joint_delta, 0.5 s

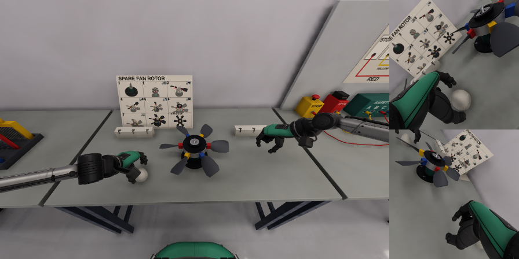R joints 110 78 -124 106 106 -37 -28, 468 -299 102, -1 0 -100, 70 71 -1, 20, tips 15 23 124, 16 71 126, 6 44 74, -10 40 66, -21 39 60. L joints 88 79 -116 133 28 -48 69, 389 230 46, 0 0 -100, -98 17 0, 70, tips 15 -4 125, 24 -89 125, 7 -90 126, -10 -40 66, -22 -39 60. Torso joints 296. Base. Head 0 39. Camera 117 0 537, 73 0 -69, 0 -100 0

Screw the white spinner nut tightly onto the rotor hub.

Rt500500499i500500499m500500500r500500500l500500500 L497485479485471511526501t500500500i500500500m500501500r500500500l501500500 B500500500
